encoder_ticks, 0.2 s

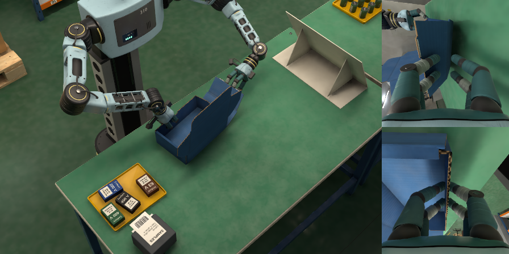R joints 84 42 -112 114 81 -51 -116, 387 -68 856, -1 31 -95, -99 -14 -4, 0, tips 19 -4 130, 19 8 131, -19 7 130, -19 -5 130. L joints 11 60 -31 84 -45 67 78, 434 236 880, 13 -92 -37, -5 36 -93, 20, tips 19 18 131, 19 -18 131, -19 -18 131, -19 18 131. Torso joints 731. Base. Camera 1423 -817 2500, -46 39 -80, 65 76 -1
3001,2529,777,3342,2966,1467,726,0,19,-4,130,19,8,131,-19,7,130,-19,-5,130,2170,2726,1694,3004,1532,2806,2932,20,19,18,131,19,-18,131,-19,-18,131,-19,18,131,731,0,0,2048

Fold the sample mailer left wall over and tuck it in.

3001,2527,777,3340,2966,1464,728,0,19,20,115,19,-29,102,-19,-26,105,-19,26,107,2173,2717,1690,3012,1531,2797,2938,48,19,34,131,19,-39,130,-19,-34,131,-19,34,131,731,0,0,2048
